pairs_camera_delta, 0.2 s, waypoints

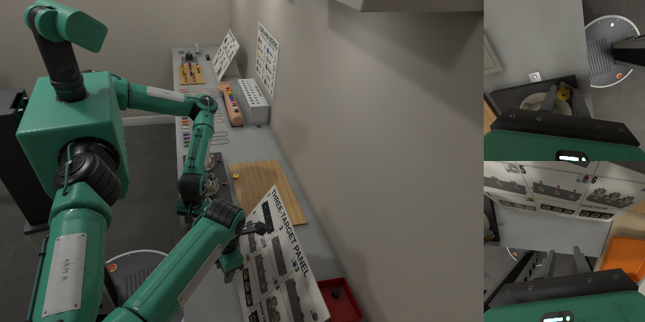R -45 287 765, -4 78 62, 48 56 -67, 36. L -173 242 1100, -4 78 62, -98 -15 13, 32. Base. Camera 900, 3 -78 -62

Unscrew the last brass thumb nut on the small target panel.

R: position x=+0 y=+0 z=+0 rotation rx=+0.0 ry=+0.0 rz=+0.0 | L: position x=+0 y=-2 z=-1 rotation rx=-0.9 ry=+20.4 rz=+16.4
